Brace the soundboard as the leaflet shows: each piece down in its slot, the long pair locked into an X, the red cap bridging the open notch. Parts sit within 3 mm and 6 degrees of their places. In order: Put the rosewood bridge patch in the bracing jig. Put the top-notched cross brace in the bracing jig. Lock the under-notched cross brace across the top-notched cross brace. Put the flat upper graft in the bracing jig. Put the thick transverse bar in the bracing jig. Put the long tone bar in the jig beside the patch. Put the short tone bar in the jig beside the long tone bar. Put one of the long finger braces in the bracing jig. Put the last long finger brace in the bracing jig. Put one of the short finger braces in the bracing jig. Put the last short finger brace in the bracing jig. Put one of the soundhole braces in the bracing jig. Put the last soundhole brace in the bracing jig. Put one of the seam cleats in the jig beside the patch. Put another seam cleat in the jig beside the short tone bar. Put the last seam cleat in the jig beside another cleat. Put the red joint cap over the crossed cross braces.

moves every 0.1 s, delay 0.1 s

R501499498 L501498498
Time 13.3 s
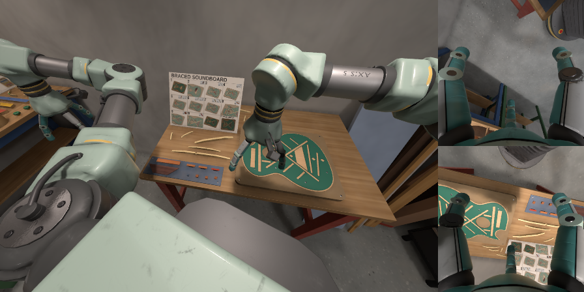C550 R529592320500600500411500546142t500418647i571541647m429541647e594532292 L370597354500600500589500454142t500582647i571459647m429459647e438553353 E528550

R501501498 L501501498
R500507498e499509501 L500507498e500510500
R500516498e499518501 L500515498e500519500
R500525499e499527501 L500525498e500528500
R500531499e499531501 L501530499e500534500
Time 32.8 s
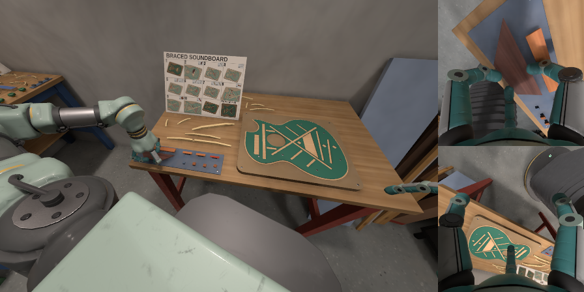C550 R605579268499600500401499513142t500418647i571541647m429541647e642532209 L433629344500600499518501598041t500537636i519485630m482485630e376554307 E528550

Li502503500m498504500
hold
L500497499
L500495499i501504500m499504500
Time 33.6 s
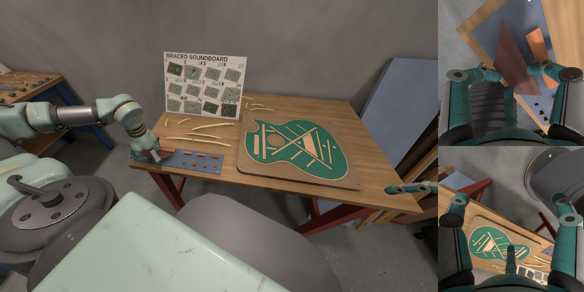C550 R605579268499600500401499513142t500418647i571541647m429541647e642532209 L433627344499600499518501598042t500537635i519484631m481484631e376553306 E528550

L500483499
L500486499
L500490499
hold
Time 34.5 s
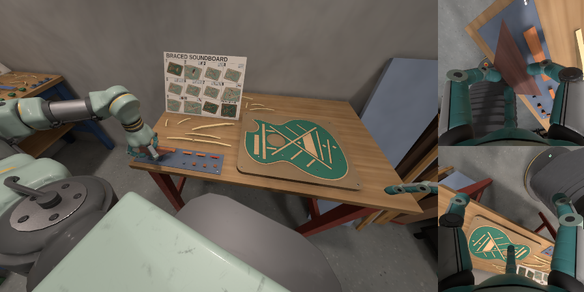C550 R605579268499600500401499513142t500418647i571541647m429541647e642532209 L433621344499600499518501598042t500537635i519484631m481484631e375553305 E528550

L499469498e499500498
Le500501500
hold
hold
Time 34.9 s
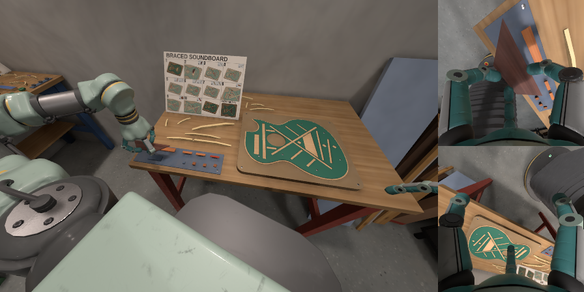C550 R605579268499600500401499513142t500418647i571541647m429541647e642532210 L433613343500600500518500598042t500537635i519484631m481484631e375552304 E528550

hold
B500500499
B502496491
B506489476
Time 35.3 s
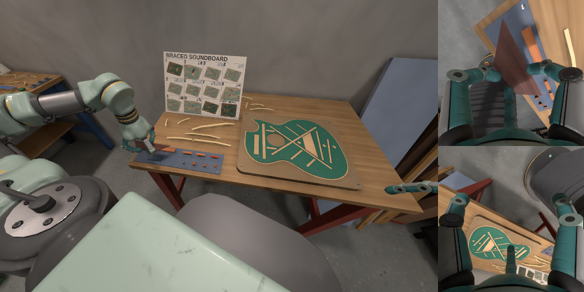C550 R605579268500600500401500513142t500418647i571541647m429541647e642532210 L433613343500600500518500598042t500537635i519484631m481484631e375552304 E528550

B510481459
B513475446
B515471438
B516470434
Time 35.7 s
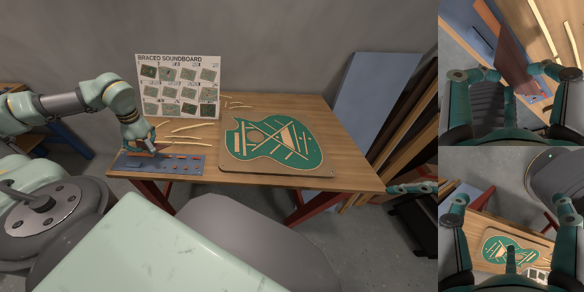C550 R606579268500600500401500513142t500418647i571541647m429541647e641532212 L434613343500600499518501598042t500537635i519484631m481484631e372552301 E528550

B516471435
B514474442
L497499498 B511479454
B507486469
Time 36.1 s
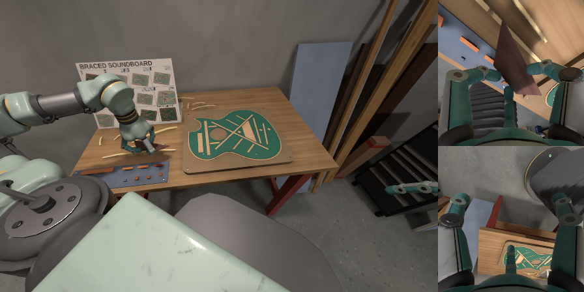C550 R605579268499600500401499513142t500418647i571541647m429541647e640532211 L433612343499600500518501598042t500537635i519484631m481484631e371552301 E528550

B503494486
hold
hold
hold
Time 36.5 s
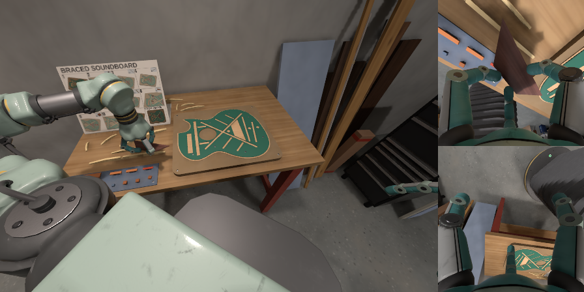C550 R605579268499600500401499512142t500418647i571541647m429541647e641531210 L433612343499600500518500598042t500537635i519484631m481484631e374552304 E528550

hold
hold
hold
hold
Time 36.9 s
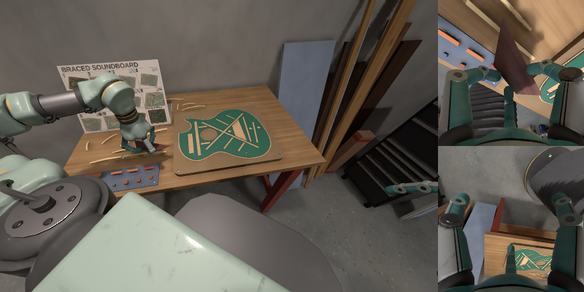C550 R605579268499600500401499513142t500418647i571541647m429541647e642532209 L433613343499600500518501598042t500537635i519484631m481484631e375552304 E528550

hold
hold
hold
hold
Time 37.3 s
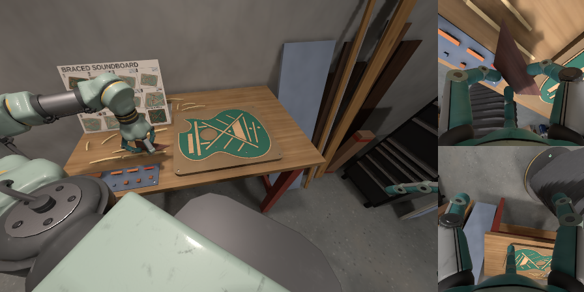C550 R605579268500600500401499513142t500418647i571541647m429541647e642532209 L433613343500600500518500598042t500537635i519484631m481484631e375552304 E528550

E501500
E516500
E540500
E562500
E566500
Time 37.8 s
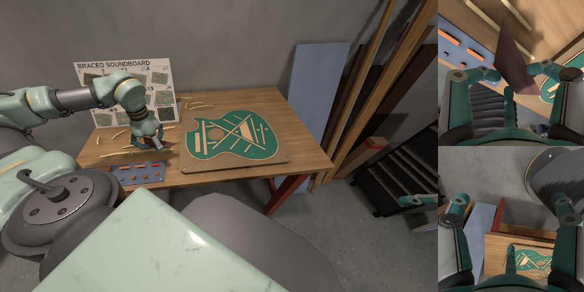C550 R608579259499600500402499522142t500418647i571541647m429541647e639532197 L444613349499600500527500596042t500537635i519484631m481484631e382552316 E533550

E548500
hold
hold
hold
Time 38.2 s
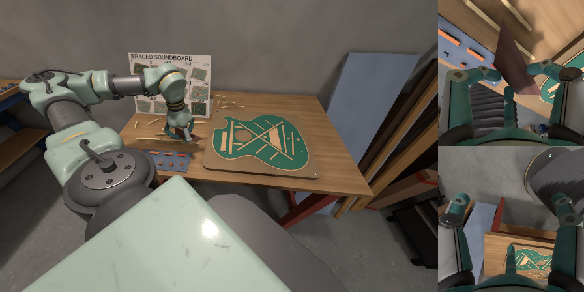C550 R610579237500600500409499541142t500418647i571541647m429541647e628532171 L468613359499600500545500589042t500537635i519484631m481484631e400552338 E545550

hold
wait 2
L515498501501506500500
L533498504501513500500
L557499508501521500500
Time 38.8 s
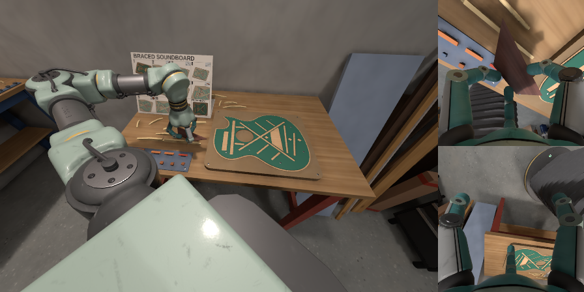C550 R610579237500600500409499541142t500418647i571541647m429541647e628532170 L471612359499600500549500587042t500537635i519484631m481484631e402552340 E545550

L574500511502526500500
L584499511502529499500
L587497510502530499500
L586496511502530498500e583503536
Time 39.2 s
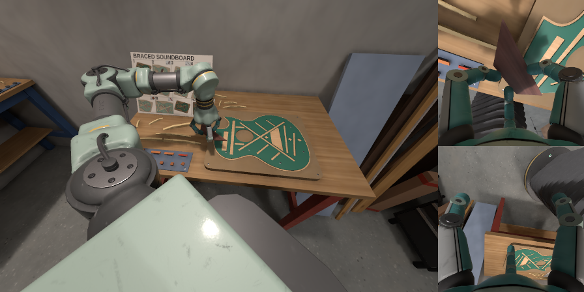C550 R610579237500600500409499541142t500418647i571541647m429541647e628532170 L494613363500600502572499569042t500537635i519484631m481484631e421556355 E545550

L585497511502530498500e581502528
L584498512502530498500e581500521
L585498511502530498500e582497515
L586499510502530498500e583497508
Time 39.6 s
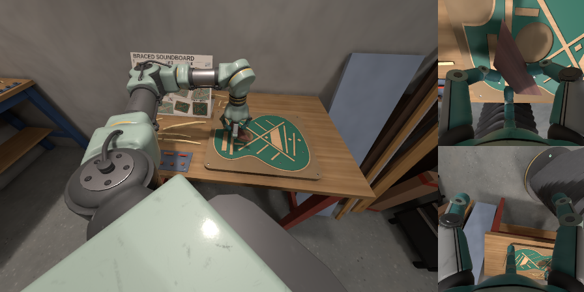C550 R610579237500600500409499541142t500418647i571541647m429541647e628532170 L523612367502600503591497540042t500537635i519484631m481484631e448558366 E545550

L587501509502530498500
L587502508502530497500
L582508509502529497500
L563519508501523498500
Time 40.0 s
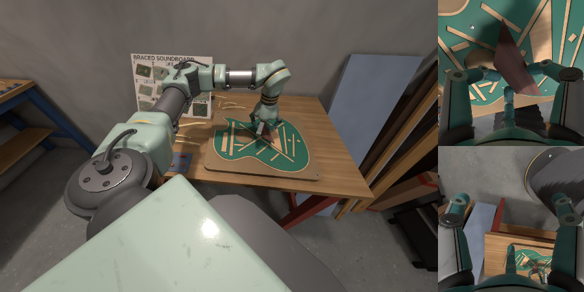C550 R610580237500600500409499541142t500418647i571541647m429541647e627532169 L552615371505600503600495506042t500537635i519484631m481484631e475558367 E545550

L541528507501515498500
L519529505
L505522503501503498500
L499513501
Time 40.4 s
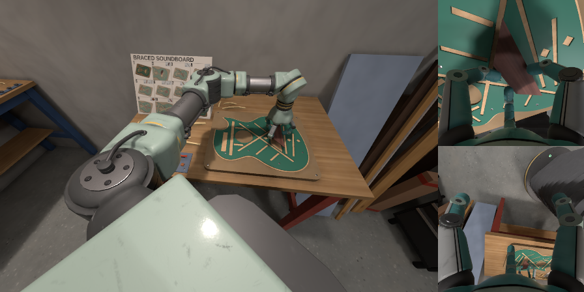C550 R610580236499600500409499541142t500418647i571541647m429541647e627532169 L566623373507600502599494489042t500537635i519484631m481484631e491561364 E545550

L497507500
hold
hold
hold
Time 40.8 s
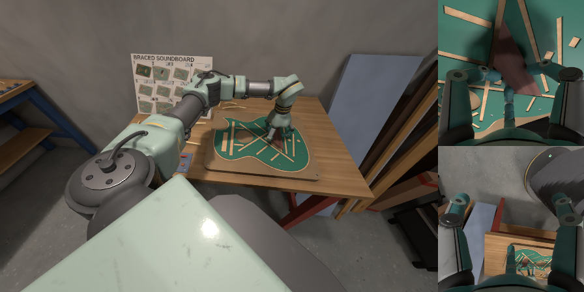C550 R610580236500600501409499541142t500418647i571541647m429541647e627532169 L566626373508600503599493488042t500537635i519484631m481484631e491563364 E545550

L499499500
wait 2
L498501499
L497504498
L497505498
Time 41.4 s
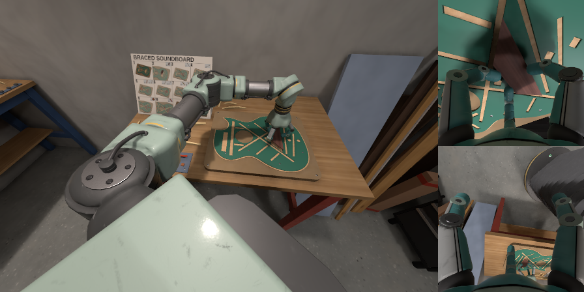C550 R610580236499600500409499541142t500418647i571541647m429541647e627532169 L566626373508600503599493488042t500537635i519484631m481484631e491564364 E545550

L498504498
L500502498
L501501497
L501501496
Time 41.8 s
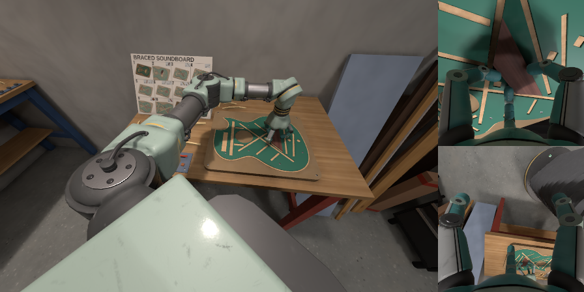C550 R610580236500600500409499541142t500418647i571541647m429541647e627532169 L566628373508600503599493488042t500537635i519484631m481484631e491565364 E545550

L501500495499500500500
L500501496498500499500
L499501498497500498500
L498502500497500497500
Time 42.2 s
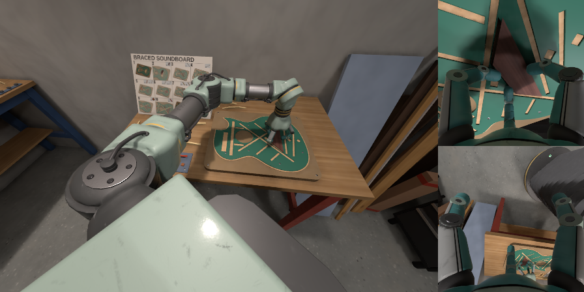C550 R610580236500600500409499541142t500418647i571541647m429541647e627532169 L567628372508600501599492488042t500537635i519484631m481484631e491565364 E545550

L497502501
L497502501498500497500
hold
L497502501499499498500
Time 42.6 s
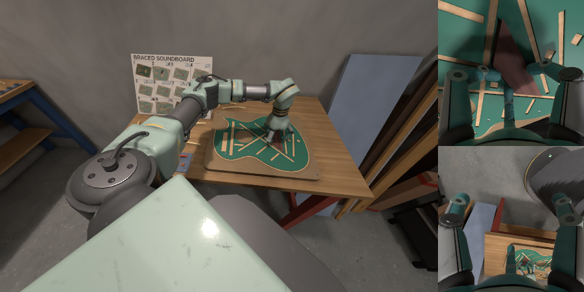C550 R610580237500600501409499541142t500418647i571541647m429541647e627532169 L567629372512599499599488488042t500537635i519484631m481484631e489567364 E545550

hold
hold
L498501500500500500500
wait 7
L498501501
hold
L497501501
L496501501
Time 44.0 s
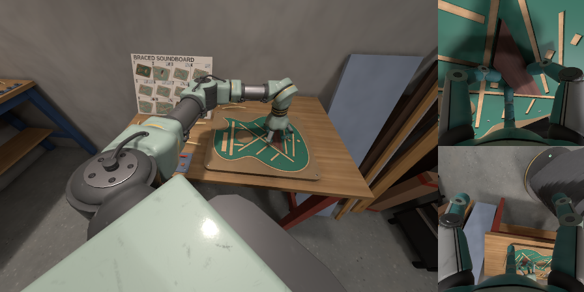C550 R610580237500600501409499541142t500418647i571541647m429541647e627532170 L567629372513599498598487489042t500537635i519484631m481484631e488567364 E545550

hold
L496501501
hold
L497501501
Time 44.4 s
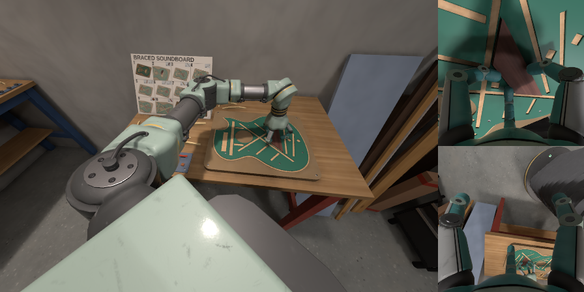C550 R610580237499600500409499541142t500418647i571541647m429541647e627532169 L566629372513599498598487489042t500537635i519484631m481484631e488567364 E545550

L497501501
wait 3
L497501501
hold
L497501502
hold
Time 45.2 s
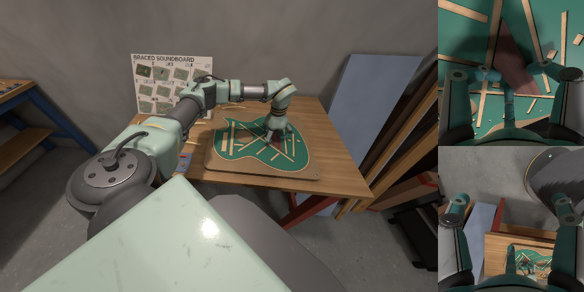C550 R610580237499600501409499541142t500418647i571541647m429541647e627532169 L566629373513599498599487489042t500537635i519484630m481484631e488567365 E545550

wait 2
L498500500t500491497i502502501m499502501
L497499500t500494500i506500504m494500504
L497497500t500499503i511497507m489497507
L497495500t500500503i513496508m487496508
L498494500t500502503i514496508m486496508
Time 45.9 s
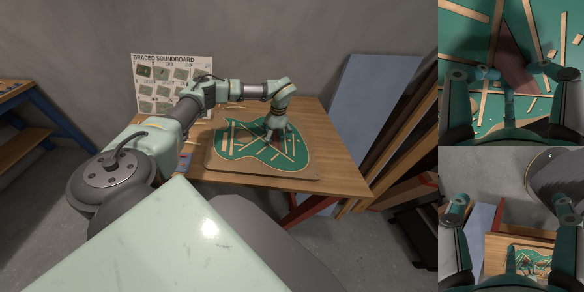C550 R610580237499600500409499541142t500418647i571541647m429541647e627532169 L565628373513599498599487489046t500537638i523484634m477484634e487567365 E545550

L499491500500500501500t500501501i513497506m487497506
L499483500500500504500t500503502i511497505m489497505
L500473500501500507500t500501500i508497503m492498503
L500464500501500509500i499500500m500500499
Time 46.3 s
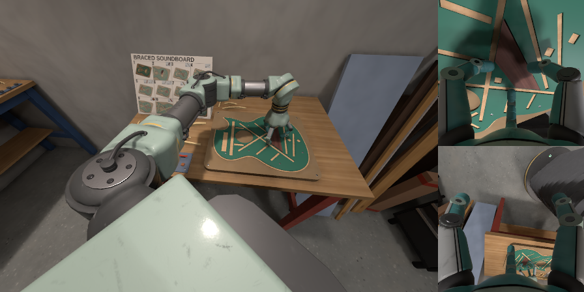C550 R610580237499600500409499541142t500418647i571541647m429541647e627532169 L565624373510599498599489489066t500539640i537480641m463480641e488565365 E545550

L500462499502500510500t500498499i496501498m504501498
L499472499501500508500i495501498m505501498
hold
hold
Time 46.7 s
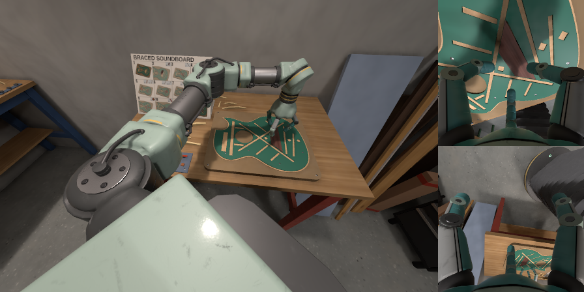C550 R610580236500600501409499541142t500418647i571541647m429541647e627532169 L565614373500600500599500489061t500537639i534481640m466481640e494555364 E545550

hold
hold
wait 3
L498499500
hold
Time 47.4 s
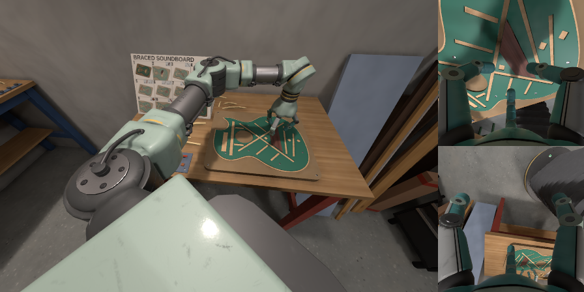C550 R610580236499600500409499541142t500418647i571541647m429541647e627532169 L565614373499600500599501489060t500537639i533481640m467481640e495554363 E545550

hold
L508502498t500496496i493505493m507504493
L517506496t500489493i490506493m510506493
L516510495i490506494m510506494
L510512497i492505498m508505498
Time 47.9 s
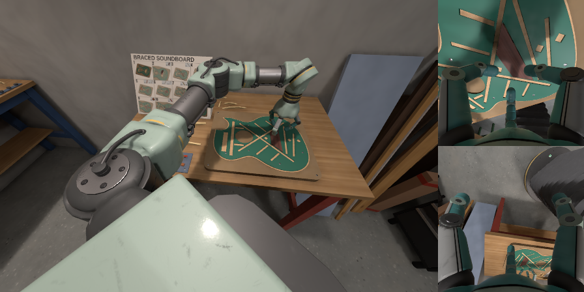C550 R610580236500600500409499541142t500418647i571541647m429541647e628532169 L569615372499600500599501489043t500530634i526485634m475485634e497554362 E545550

L502514499t500497499i489506499m511506499
L499515501t500498500i489506500m510506500
L498515501t500497500i491505500m509505500
L499513500t500496500i496503500m504502500
